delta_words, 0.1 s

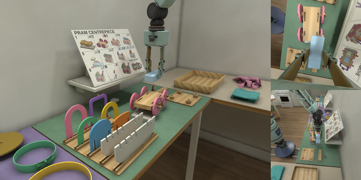R 116 271 1064, -1 100 2, -85 -1 53, 57. Base. Camera 462, 0 34 94, 100 0 0

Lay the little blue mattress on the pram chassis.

R left 15 down 13 near 64 tipnear 1 ccw 2 close 8 B500500500
